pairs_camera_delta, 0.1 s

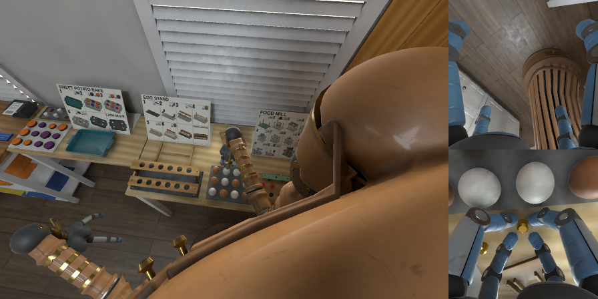R 41 74 1076, 0 51 86, -54 -73 43, 32, tips 0 -26 179, 25 0 178, 0 26 179, -26 0 179. L -571 404 758, 0 50 86, -7 -86 50, 195, tips 0 110 179, 110 0 179, 0 -110 179, -110 0 179. Base. Camera 991, 0 -50 -86

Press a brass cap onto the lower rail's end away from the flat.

R: position x=+0 y=+2 z=+2 rotation rx=+0.2 ry=+0.0 rz=+0.0 grip=-1 thumb thumb_x=+0 thumb_y=+0 thumb_z=+0 index index_x=+0 index_y=+0 index_z=+0 middle middle_x=+0 middle_y=-1 middle_z=+0 ring ring_x=+0 ring_y=+0 ring_z=+0 | L: position x=+0 y=+0 z=+0 | base forward=+0 left=+0 turn_left=+0.0
